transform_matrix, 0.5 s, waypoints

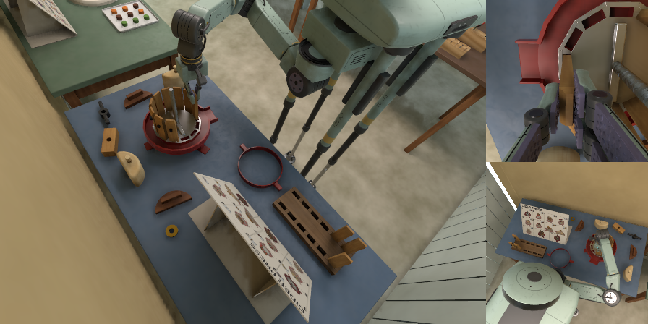R 591 -143 198, 0 0 -100, 100 2 0, 11. Base. Camera 804 453 840, -33 -39 -86, -87 47 12
matrix: -0.016 1.000 0.001 0.591 1.000 0.016 -0.001 -0.143 -0.001 0.001 -1.000 0.198; gripper: 0.011
base: 0.000 0.000 0.000

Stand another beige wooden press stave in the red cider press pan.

matrix: -0.016 1.000 0.001 0.591 1.000 0.016 -0.001 -0.143 -0.001 0.001 -1.000 0.186; gripper: 0.000
